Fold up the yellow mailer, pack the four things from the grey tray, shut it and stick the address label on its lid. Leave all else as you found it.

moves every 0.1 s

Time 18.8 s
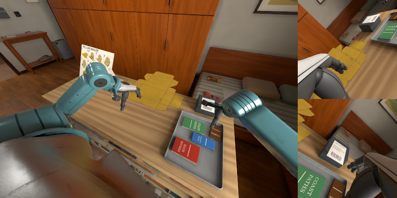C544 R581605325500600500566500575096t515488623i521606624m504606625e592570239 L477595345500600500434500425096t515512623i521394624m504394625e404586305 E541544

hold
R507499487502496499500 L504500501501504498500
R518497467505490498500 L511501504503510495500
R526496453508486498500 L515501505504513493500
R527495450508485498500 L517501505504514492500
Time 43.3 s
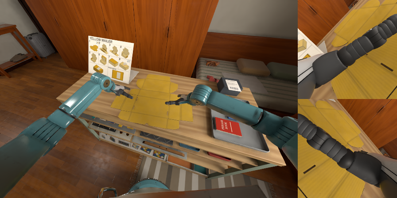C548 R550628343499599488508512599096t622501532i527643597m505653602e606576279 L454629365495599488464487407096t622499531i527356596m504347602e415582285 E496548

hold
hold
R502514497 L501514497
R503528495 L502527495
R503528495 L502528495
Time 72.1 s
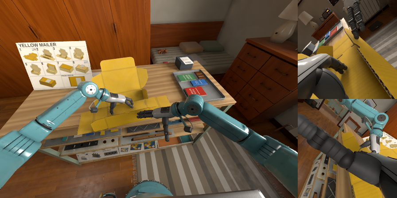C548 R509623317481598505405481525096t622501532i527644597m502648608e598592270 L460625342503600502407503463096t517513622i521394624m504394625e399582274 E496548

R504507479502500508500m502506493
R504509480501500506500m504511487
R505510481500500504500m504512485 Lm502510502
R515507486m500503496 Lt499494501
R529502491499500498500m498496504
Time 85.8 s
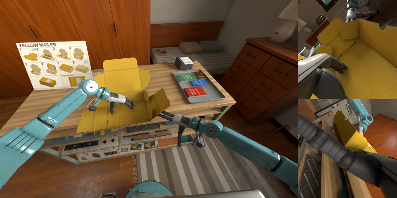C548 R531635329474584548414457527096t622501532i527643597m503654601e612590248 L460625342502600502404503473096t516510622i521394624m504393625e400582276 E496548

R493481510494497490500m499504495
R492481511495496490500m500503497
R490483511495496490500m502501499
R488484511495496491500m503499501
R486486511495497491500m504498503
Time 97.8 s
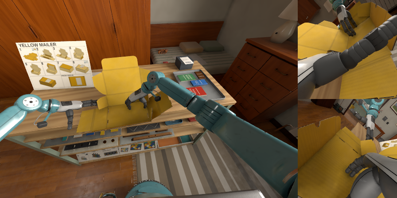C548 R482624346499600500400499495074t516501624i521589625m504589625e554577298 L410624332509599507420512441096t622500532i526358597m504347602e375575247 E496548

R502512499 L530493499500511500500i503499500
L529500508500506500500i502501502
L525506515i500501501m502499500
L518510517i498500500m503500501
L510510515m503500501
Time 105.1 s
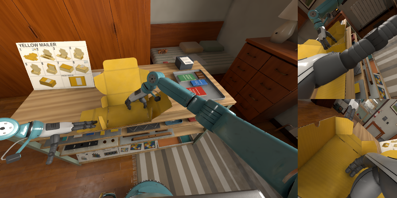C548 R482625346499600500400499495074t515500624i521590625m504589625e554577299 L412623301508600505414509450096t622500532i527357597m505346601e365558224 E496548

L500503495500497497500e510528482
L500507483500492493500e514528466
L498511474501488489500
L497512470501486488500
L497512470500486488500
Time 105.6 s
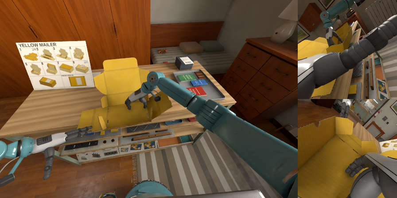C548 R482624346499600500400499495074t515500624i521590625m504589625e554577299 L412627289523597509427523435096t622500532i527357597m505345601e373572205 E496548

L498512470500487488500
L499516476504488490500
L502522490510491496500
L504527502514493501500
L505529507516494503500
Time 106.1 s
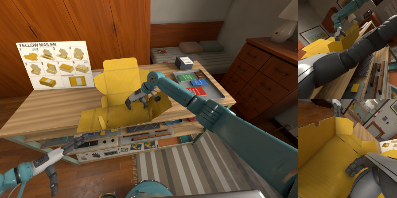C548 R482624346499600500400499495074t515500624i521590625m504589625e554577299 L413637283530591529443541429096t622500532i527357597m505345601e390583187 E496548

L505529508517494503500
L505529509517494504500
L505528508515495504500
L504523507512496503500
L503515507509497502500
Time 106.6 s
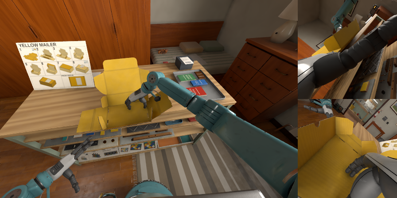C548 R482624346499600500400499495074t515500624i521590625m504589625e554577299 L415650287522581555447557438096t622500532i527357597m505345601e412598187 E496548

L502508509
L501503513501500500500
L500502519501500499500
L500502524
L501502526501500499500
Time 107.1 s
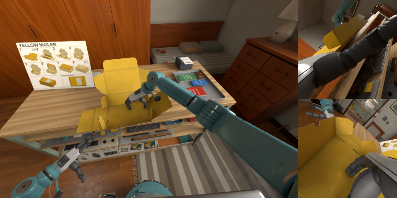C548 R482624346499600500400499495074t515500624i521590625m504589625e554577299 L416652297522578558447560439096t622500532i527357597m505345601e414603193 E496548

L500499521e493504515
L500493511e493499504
L499489506502499503500e497498498
L497488508506498508500m499498497
L495487511507499511500m499495493
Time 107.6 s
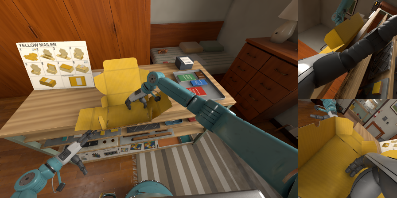C548 R482624346499600500400499495074t515500624i521590625m504589625e554577299 L415647303515576563444559442096t622500532i527357597m505346602e412604196 E496548

L495484510504501510500
L496481508499503508500m498495493
L498480507495504507500m497495493
L500479507493504506500m497495493
L501478508492504506500m497496493
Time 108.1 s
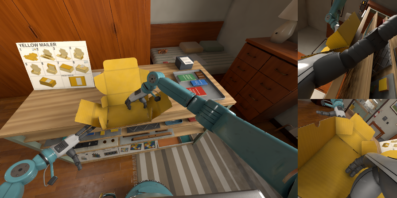C548 R482624346499600500400499495074t516500624i521590625m504589625e554577299 L413637306507581558432547443096t622500532i527357597m503342597e401599197 E496548

L501478509491504506500m498496493
L503480512491505507500m500495492
L504481514491505507500m502495493
L505483514491504506500m505495492
L507484514492503506500m506499498
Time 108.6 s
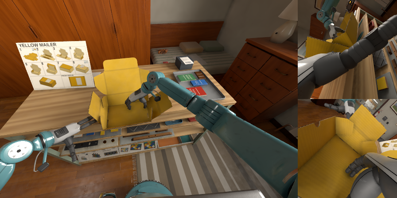C548 R482624346499600500400499495074t516500624i521590625m504589625e554577299 L415627312500590544423528443096t622500532i527357597m505339592e386591207 E496548

L508486515493503507500m505503503
L507489513494503506500m501507509
L504495507m497513515
L493502499m494511512
L475509489499500500500m493509510
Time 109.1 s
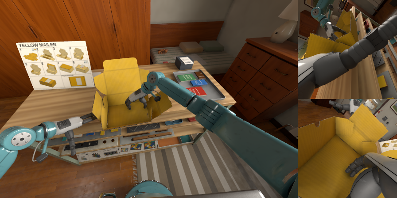C548 R482624346499600500400499495074t516500624i521590625m504589625e554577298 L414624314496593538420519443096t622500532i526357597m503353608e381588216 E496548

L462511482496499498500m498498499
L458505478491496494500i501499499m502494494
L458493478487495492500m503494493
L461480482486494493500
L463471485486494494500i499500501m501498498
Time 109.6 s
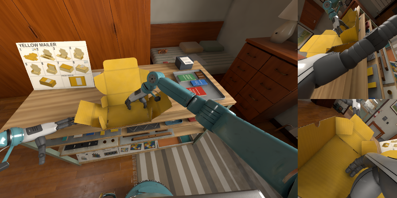C548 R482624346499600500400499495074t516500624i521590625m504589625e554577299 L393620303504598520426516434096t622500532i527356596m504347602e376578209 E496548

L465465487486495495500
L471469491488496496500
L485483496
Li500500499
hold
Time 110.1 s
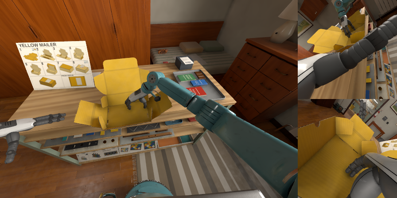C548 R482624346499600500400499495074t515500624i521590625m504589625e554577299 L384610299507599508430511429096t622500532i526357597m505346602e371571210 E496548

Li501500500
L499498511
L497494531501499499500
L495491545502499498500
L495491545502499498500
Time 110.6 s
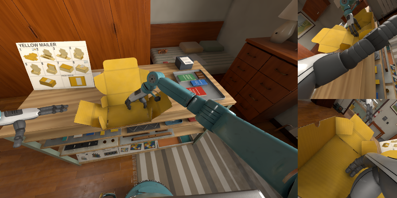C548 R482624346499600500400499495074t516500624i521590625m504589625e554577298 L383607312509599509431513429096t622500532i527356597m505346602e368566220 E496548

L495492542502498498500
L499498543502498498500
L504506546503498498500i499500500
L509514548503498498500
L513519549503499498500
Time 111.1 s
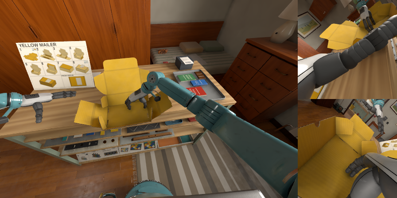C548 R482624346499600500400499495074t515500624i521590625m504589625e554577299 L385609335513598513434518427096t622500532i526356597m505346602e370570241 E496548

L516521550503499499500
L517521549503499499500
L524518542502499499500
L534513532
L539504519501499500500
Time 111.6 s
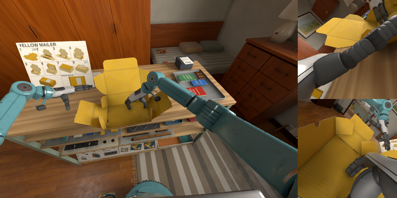C548 R482624346499600500400499495074t516500624i521590625m504589625e554577298 L398617355515598516435521427096t622500532i526356597m505346602e383578262 E496548

L538495508
L530487495
L521481485i501499498
L513478478i504496494
L509480474i505496494
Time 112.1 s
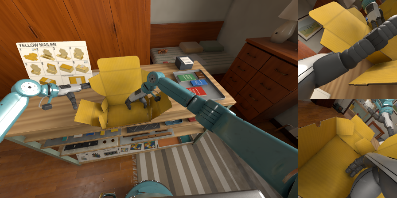C548 R482624346499600500400499495074t516500624i520590625m504589625e554577299 L410608348514598517436522426096t622500532i527355595m505346602e381578256 E496548

L508483472i504497494
L507486470i502500499
L506489472i499502503
L505492476i497504506e486486478
L503495484i496504506
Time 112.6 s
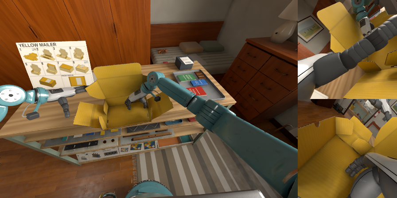C548 R482624346499600500400499495074t515500624i521590625m504589625e554577299 L413602334514598517436522426096t622500532i526357597m505346602e372573243 E496548

R503511500 L501498492i497505506
L499502502i499504506
L497504512i503502503
L496507520i506498498
L495509525i508495493
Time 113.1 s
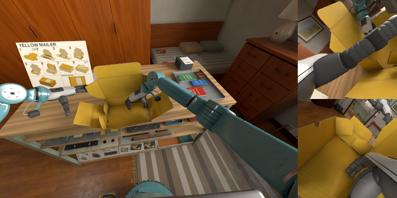C548 R482624346499600500400499495074t515500624i521590625m504589625e555577299 L412603338515597516436522427096t622500532i527359600m505346602e373573245 E496548

L493511526i507496494
L491512525i504495494
L486512521i499495494
L478511515i496495494
L468508504i496498498
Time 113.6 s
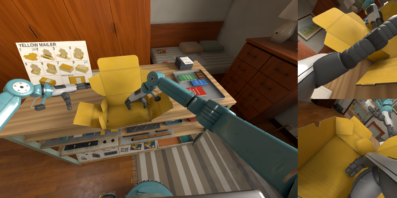C548 R482624346499600500400499495074t515500624i521590625m504590625e555577298 L404609348515598516436522427096t622500532i529353593m505346602e378577254 E496548

L462503494i497501501
L465496480499502501500
L476489468498504502500i499502503
L485484459498505502500
L490482454498506502500
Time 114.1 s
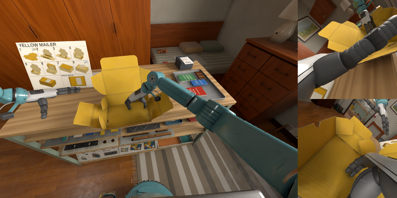C548 R482624346499600500400499495075t515500624i521590625m504590625e555577299 L390603333513598514431520430096t622500532i527356596m505346602e371571244 E496548

L493481453497506502500i500501500
L495481455497506502500i500499499e486471463
L496486467497505501500i500500499e494486474
L498494484i500501500
R502512500 L500499497499501500500i500501501
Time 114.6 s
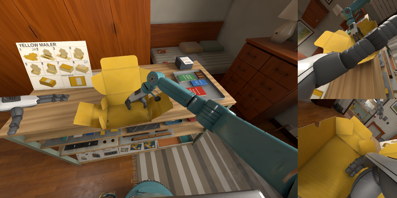C548 R482624346499600500400499495075t515500624i521590625m504590625e554577299 L388596316512599511425516435096t622500532i527357597m505346602e366561228 E496548

hold
hold
R503512500
R503512502 B499502498
R503512504499499501500 B497506495
R504512505 L499501501 B494509492
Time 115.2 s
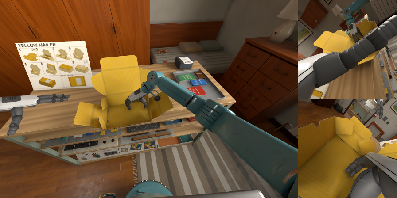C548 R482624346499600500400499494075t516501624i521590625m505590625e553576299 L388596316511599510425515436096t622500532i527357597m505346602e365561228 E496548

R503512506500499501500 B493510491
R503512506500498501500 B493511490
R503512506499498501500 B493511490
R503512506499498500500 B494510491
R503512505 B495508492
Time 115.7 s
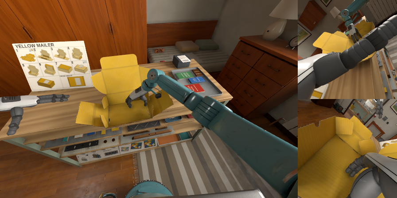C548 R482624350499600500400499490075t516500624i521590625m504589625e550574300 L388596316511599510425515436096t622500532i527357597m505346602e366561228 E496548

R503512504499499501500 B496506494
B498504497
hold
hold
hold
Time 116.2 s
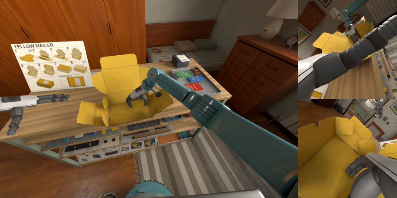C548 R482624351499600500401499489075t516500624i521590625m505589625e549572300 L388596316511599510425515436096t622500532i527357597m505346602e365561228 E496548

hold
Li499504505m500505506
Li498506507m499514513
Li497505506m499514513
Li497514512m499515512
Li499514511m499516510
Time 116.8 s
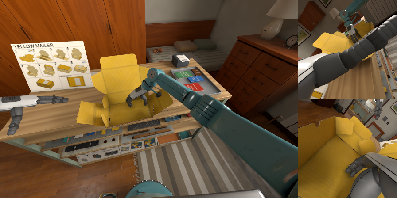C548 R482624351499600500401499489075t516500624i521590625m505589625e549572300 L388596316511599510425515436096t622500532i524365606m504362617e366561228 E496548

Li500515511m499517510
Li500516508m500518508
Li499516508m500518507
Li499516507m500518506
Li499517505m500519504
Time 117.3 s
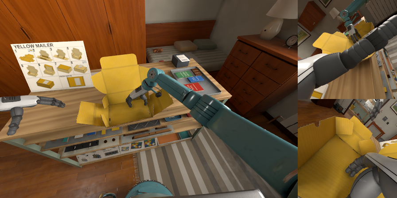C548 R482624351499600500401499489075t516500624i521590625m505589625e549572300 L388596316511599510425515436094t622500532i523391622m503391630e365561228 E496548

Li499517504m501518503
Li499517503m501513501
L503501503i499517501m500509499
L520504511502502497500i499517500m500506499
L538507521505505494500i500512499m500506498
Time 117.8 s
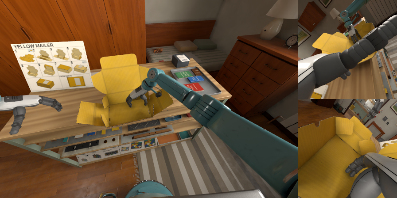C548 R482624351499600500401499489075t516500624i521590625m505589625e549572301 L391597317513599511425517437069t622500532i521419626m504412632e366562229 E496548

L547508525506506492500i500507499m500506498
L548509525506506492500m500505498
L548509525506506492500m500505498
L548509526505506492500m500505497
L546508528505508492500m500505497
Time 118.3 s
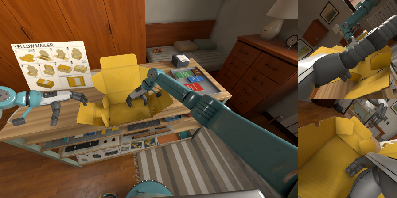C548 R482624351499600500401499489075t516500624i521590625m505589625e549572300 L417601330529594518422534448061t622500532i521426625m504421628e374577242 E496548

L545507529505510492500m500505497
L544507531505513491500
L542507532505514491500
L536510529504513492500
L528514524503510494500
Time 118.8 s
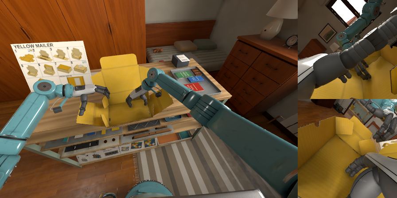C548 R482624351499600500401499489075t516500624i521590625m505589625e549572300 L441604345547587517419550470059t622500532i521426625m504426625e392586264 E496548

L517521518502507496500
L508528514501505498500
L502532511500504499500
L499531509
L499520505500501501500
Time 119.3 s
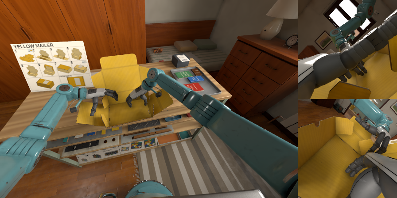C548 R482624351499600500401499489075t516500624i521590625m505589625e549572300 L446618352553584514419555479059t622500532i521426625m504426625e403587274 E496548

L499508502
hold
hold
hold
hold
L500508502
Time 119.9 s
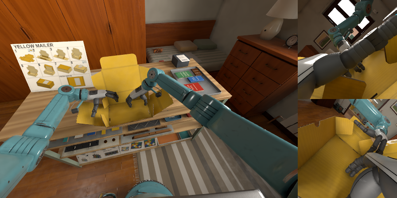C548 R482624351499600500401499489075t516500624i521590625m505589625e549572300 L446620352552584514418554479059t622500532i521426625m504426625e404587274 E496548

L499515502
L500517502
L502518503500499499500
L505516500500498499500
L502511495500496499500
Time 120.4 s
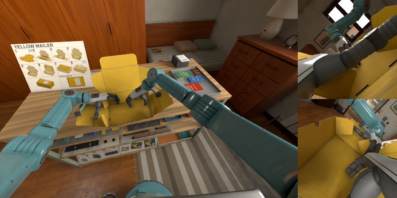C548 R482624351499600500401499489075t516501624i521591625m504590625e549572301 L446626352552584515419554478059t622500532i521426625m504426625e406588275 E496548

L502513492500496499500
L503513492500496498500
L504513492500497497500
L503514491499497497500
L503515492499497497500
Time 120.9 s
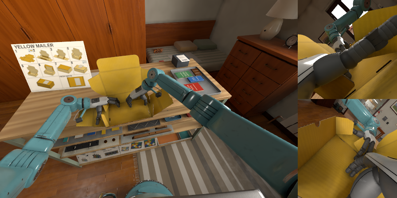C548 R482624351499600501401499489075t515500624i521590625m504590625e549573301 L447628347552583520422556473059t622500532i521426625m504426625e403594266 E496548

L502515493499497497500
L501513495
L501512498
Lm501502499
Lm502503499
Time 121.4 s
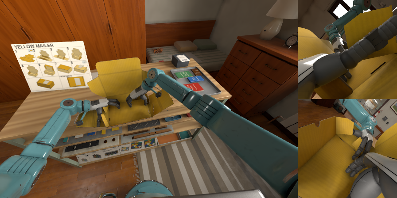C548 R482624351499600501401499489075t515500624i521590625m504590625e549573301 L448629346553582522423557472059t622500532i521426625m504425625e402596262 E496548

Lm502504499
L501513500m501505500
L501514500
L501515499m499506501
Lm498506501
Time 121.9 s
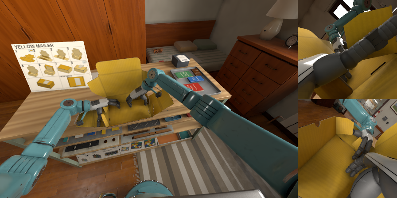C548 R482624351499600501401499489075t515501624i520590625m504590625e549573301 L448628346553582522423558472059t622500532i521426625m505426625e403596263 E496548

Lm497505501
Lm497505500
Lm498504500
hold
Lm501503499
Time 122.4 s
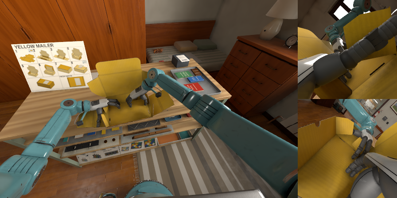C548 R482624351499600501401499490075t515501624i520590625m504590625e549573301 L448628346554581522424558473058t622500532i521426625m502427626e403596263 E496548

Lm502502499
R500495501t500502501i501501500m500502501 L500515501m504502499
R500479499t500497501i501506501m500507501
R498462495499502501500t500488500i500511500m500513501
R496456490499507501500t500487498i500510499m500514499
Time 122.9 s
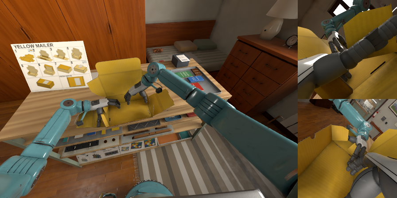C548 R482613349499600500400499492091t515494624i521600626m504600626e552571301 L448629346553582523423558472059t622500532i521426625m506425625e402596262 E496548

R494457488499511501500i500508498m500509499 Li500500501m498504501
R496464487498513500500t500496499 Lm497505501
R500473489498515501500 Li499501501m496506501
R506483493498517501500 Li499501500m496506501
R511491496497518501500 Lm497506500
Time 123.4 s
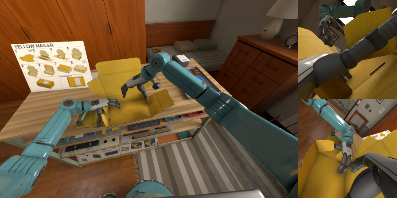C548 R483597342497600499402497519096t515488623i521605624m504606625e562571302 L448628346554581522424558472059t622500532i520427626m502426626e403596262 E496548

R515496498497519502500e523505496 Li500501498
R517499500498519502500 Li501499499m501506499
R519500501498518502500 Li501499499m504506498
R519501502499518503500 Li501499500m505506497
R520502501499518503500 Lm505506497
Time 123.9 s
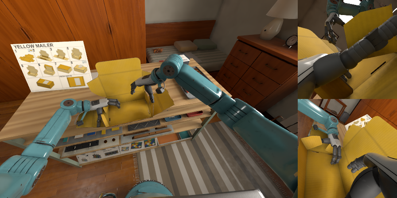C548 R492596341491600498415494552096t515488623i521605624m504606625e574575298 L448628346554581523423558472059t622500532i521426625m505426625e403596262 E496548

R521503501500518502500 Li500500501
R522505501500518502500
R523506501500518503500 Lm498505500
R524507500501518503500 Lm495504502
R525508500501518503500
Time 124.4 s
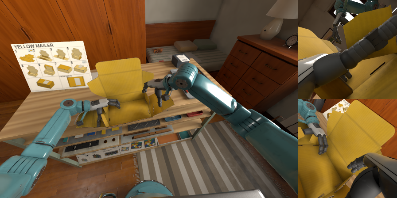C548 R505598341486599503437488577096t515488623i521605624m504606625e585581291 L448628346554581522423558472059t622500532i521426626m504427625e403596262 E496548

R525509500502518504500 Lm495504503
R526510499502518504500
R527511498503518503500 Lm498503502
R528512498503518503500 Lm501503501
R528511497504518504500 Lm504503499
